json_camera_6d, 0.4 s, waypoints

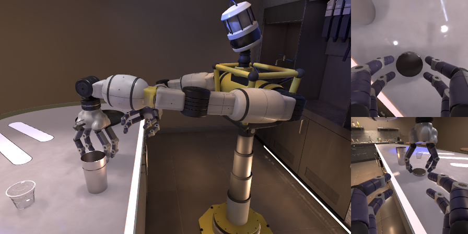R -223 65 1274, -38 55 -75, -92 -14 37, 116, tips 29 -71 234, 29 71 234, -29 71 234, -29 -71 234. L -382 181 1113, 0 94 34, -92 -13 37, 97, tips 29 61 234, 29 -61 234, -29 -61 234, -29 61 234. Camera 595, 0 -94 -34
{"right": {"position": [-0.223, 0.065, 1.274], "rotation": [-0.099, -0.825, -0.556, -0.920, -0.137, 0.366], "gripper": 0.116, "thumb": [0.029, -0.071, 0.234], "index": [0.029, 0.071, 0.234], "middle": [-0.029, 0.071, 0.234], "ring": [-0.029, -0.071, 0.234]}, "left": {"position": [-0.382, 0.181, 1.113], "rotation": [-0.389, 0.317, -0.865, -0.921, -0.133, 0.365], "gripper": 0.097, "thumb": [0.029, 0.061, 0.234], "index": [0.029, -0.061, 0.234], "middle": [-0.029, -0.061, 0.234], "ring": [-0.029, 0.061, 0.234]}}

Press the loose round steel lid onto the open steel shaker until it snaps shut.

{"right": {"position": [-0.223, 0.065, 1.274], "rotation": [-0.099, -0.825, -0.556, -0.920, -0.137, 0.367], "gripper": 0.116, "thumb": [0.029, -0.071, 0.234], "index": [0.029, 0.071, 0.234], "middle": [-0.029, 0.071, 0.234], "ring": [-0.029, -0.071, 0.234]}, "left": {"position": [-0.382, 0.196, 1.118], "rotation": [-0.388, 0.318, -0.865, -0.921, -0.134, 0.364], "gripper": 0.097, "thumb": [0.029, 0.062, 0.235], "index": [0.029, -0.062, 0.234], "middle": [-0.029, -0.061, 0.234], "ring": [-0.029, 0.061, 0.234]}}
